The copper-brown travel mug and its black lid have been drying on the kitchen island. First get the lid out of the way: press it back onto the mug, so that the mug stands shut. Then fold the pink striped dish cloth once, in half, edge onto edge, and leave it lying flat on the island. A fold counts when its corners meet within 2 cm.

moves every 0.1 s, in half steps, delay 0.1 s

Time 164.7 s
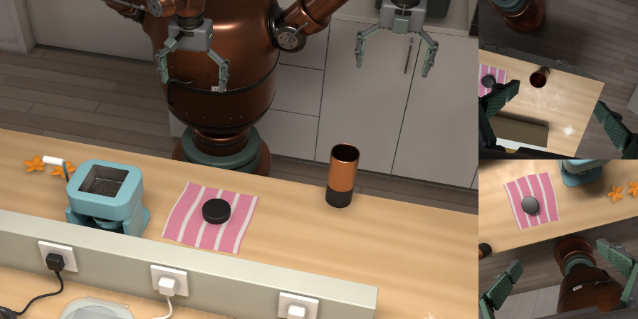C543 R468748587500600500403500525138e397699636 L585725572500600500597500475138e588693655

hold
L501500503
L501504505500504500500
L506510510500510500500
L512520516502520501500
R499498502 L515530522503528499500
L516540528503538499500e548532521
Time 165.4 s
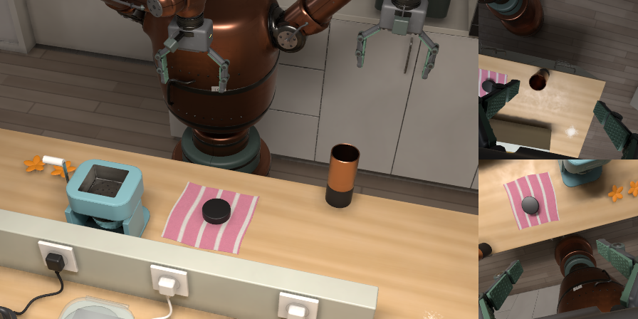C543 R468748587500600500403500525138e397699636 L586727574500600500595500469138e591694656

L511550529503546499500e554540522
L503558530501556498500e561550519
L494564526502564497500e565560512
L484568523500570496500e562568504
L471570518500576496500
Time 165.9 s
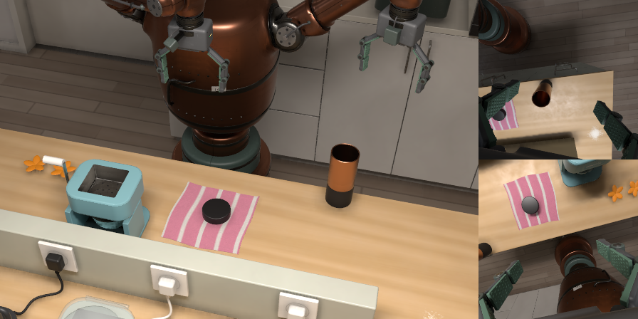C543 R468748587500600500403500525138e397699636 L588739580502600501577499436138e602703660

L457570514499580495500
L446564510495582493500e545572478
L439558506493580492500e538570471
L433548503492576490500e528564463
L433540503493570489500e519556460
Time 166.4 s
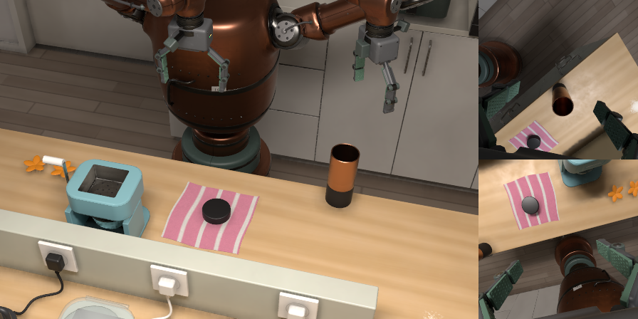C543 R468748587500600500403500525138e397699636 L577753582507600495524493403138e614721656

L436532502493562489500e513548461
L445524503493552492500e509538466
L455516502494540494500
L469510501495528497500
L483504502497516498500
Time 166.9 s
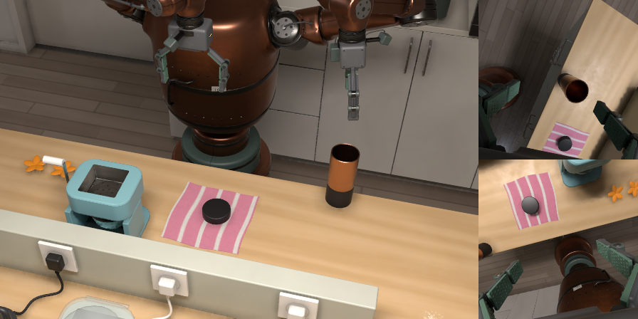C543 R468748587500600500403500525138e397699636 L566758582510599487489488401138e616728650

L493500500
hold
hold
L500500500
hold
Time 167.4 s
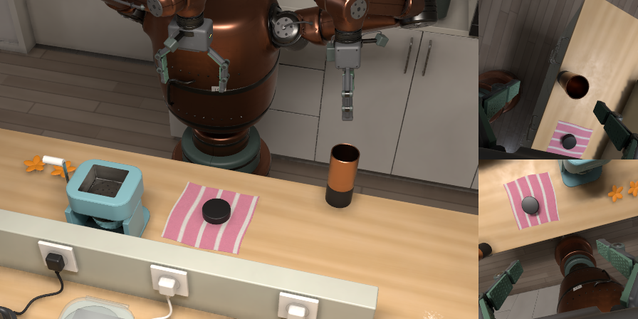C543 R468748587500600500403500525138e397699636 L565759582510598486484487402138e616729650

R496500502500502500460 L495502501500500500466
R491504504500510500460 L478510494502500501500e498544448
R480508507500520500460 L455520483503502502500e489560415
R467512509500530500460 L425532470e474562390
R455516513500540500460 L403540464504504500500e458546385
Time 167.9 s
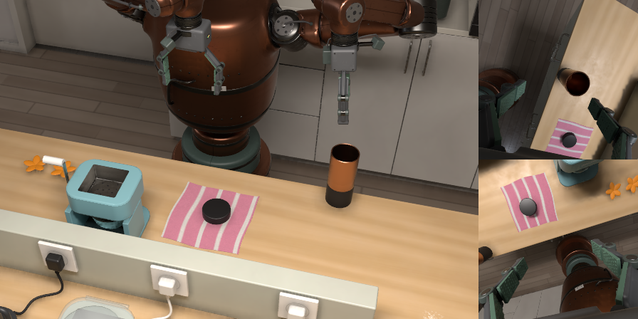C543 R466749588500600500405500531119e396698637 L561761580509599487484488402118e616733644

R449516516500546500460 L387546459506504501500e446530387
R448518518500548500460 L381550458505506503500e440514400
R449518516500548500463 L378552454506506506500e436500412
R447520515500550500500 L378554454504506505500e434494419
R446518517500550500500 L378552454504506505500e430484426
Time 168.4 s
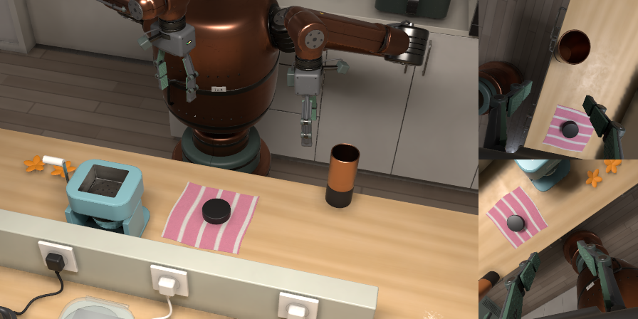C543 R456753591500600500420500560074e386698641 L538771571507599491481492402104e606740621

R445518519500550500500 L377552456504504505500e423492425
R446520517500550500500 L380554455504504505500e420498428
R450518515500550500500 L380556455506504506500e419504432
R455518513502550501500 L381556454506506506500e412510432
R460518514500550500500 L380556455505506507500e412520437
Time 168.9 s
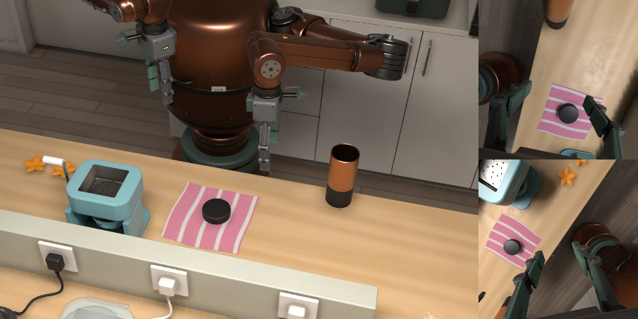C543 R445757594500600500447500585060e377697648 L513782561505600495478496403104e589739604

R456526516500548500500 L384564457505506507500
R454530515500546500500 L390572459503506506500
R461530512500538500500 L399582462504504505500
R472524509502528501500 L412582465504504505500
R485514505500516500500 L432576474
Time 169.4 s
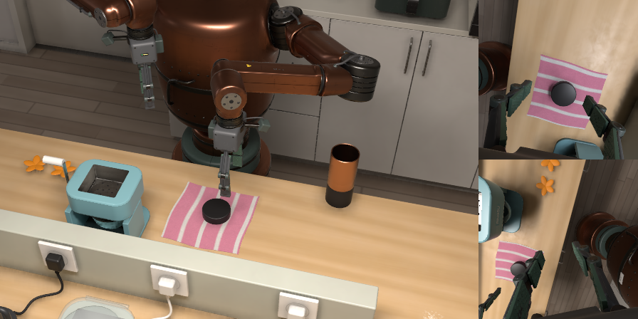C543 R435763596500600500479500598060e369697653 L488798552502600500474500404104e567747589

L453560482501502505500
R499502502500502500500 L474536489
hold
hold
hold
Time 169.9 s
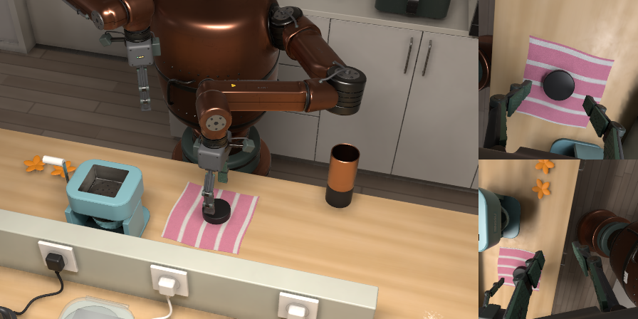C543 R435764597500600500482500598060e368697654 L482806549500600500473501404104e562751587

hold
L500518500
L500536500
L500558500
L500564500
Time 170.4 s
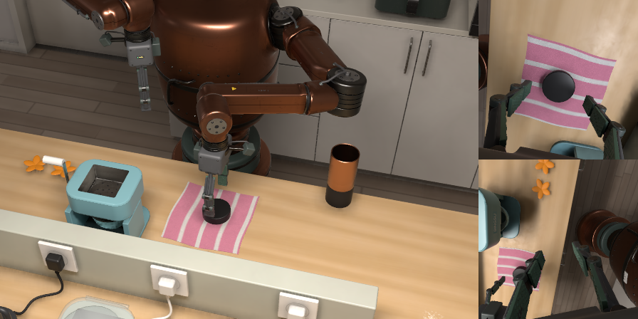C543 R435764597500600500482500598060e368697653 L482810549500600500473500404104e562754587

L502560501e503524499
L499546502
L502528501
L499512502
L500504500
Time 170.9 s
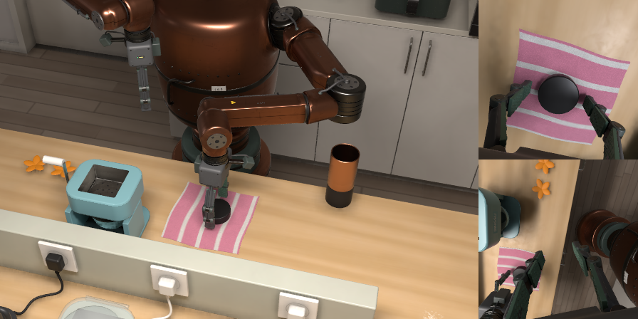C543 R435764597500600500482500598060e368697654 L482819549500600500473500404104e563758587

L500500500500500500460
L500500500500500500460
L500500500500500500460
L500500500500500500463
hold
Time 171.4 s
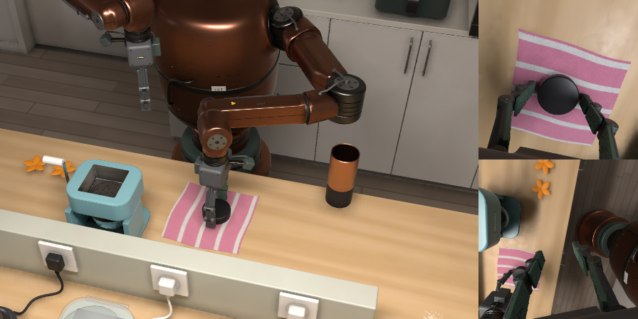C543 R435764597500600500482500598060e368697653 L482820549500600500473500404083e563758587

hold
L501498503
hold
L502496501
L504478500
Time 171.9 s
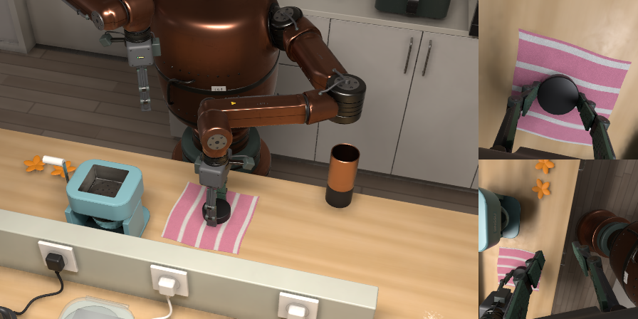C543 R435764597500600500482500598060e368697653 L482820549500600500473500404074e563758587

L511456502
L519426504
L531404507
L544390507
L557386510
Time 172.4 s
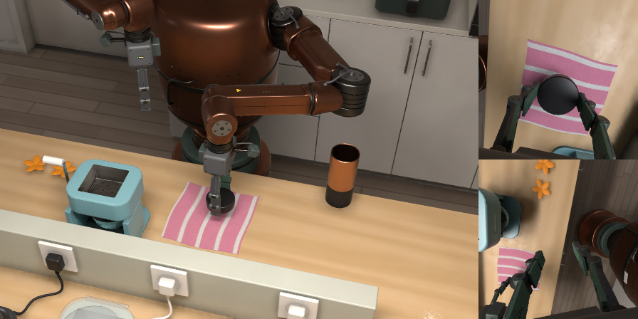C543 R435764597500600500482500598060e368697653 L486805549500600500473500404074e566751589

L569388513e546438529
L581392515e556444535
Re501498503 L591400518e560448540
L598408518e563448546
L603416518e567444555
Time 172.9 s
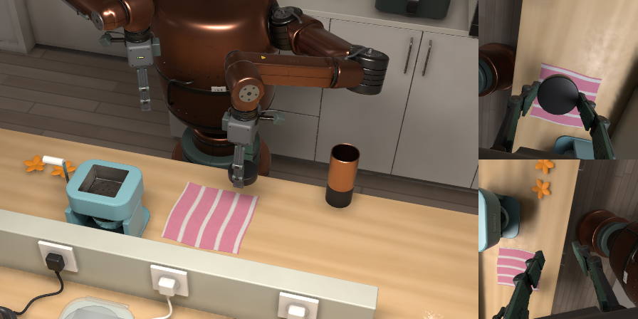C543 R434764597500600500482500598060e368697654 L503784552499600500473500404074e578740597

L609422520e567446560
L612430522
L618440520
L624450522
L628460524
